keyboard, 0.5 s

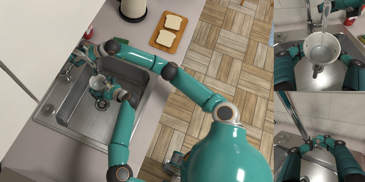R -247 966 575, -86 52 4, 4 0 100, 2, tips 0 -13 145, 12 1 144, -12 10 147. L -113 993 445, -65 55 53, 64 1 77, 74, tips 0 51 145, 12 -40 147, -12 -41 147. Camera 1102, 7 92 39, 100 -8 0

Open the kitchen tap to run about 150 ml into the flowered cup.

R> z27 thumb 0 -16 1 index 0 23 2 middle 0 18 1 L> x14
